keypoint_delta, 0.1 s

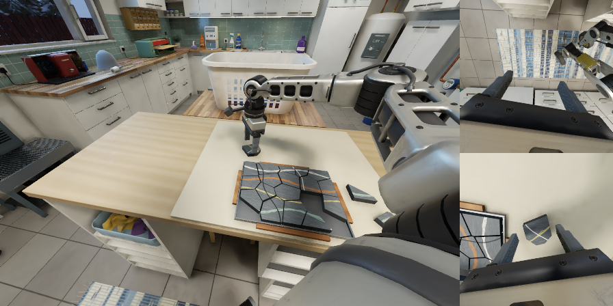R 81 354 480, 0 100 0, -22 0 98, 76. L -420 296 -35, 0 100 1, 93 0 -36, 92. Base. Head -29 40. Camera 411, 0 64 77, 100 0 0

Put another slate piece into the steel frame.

R502508501498500500498500500 B500500500
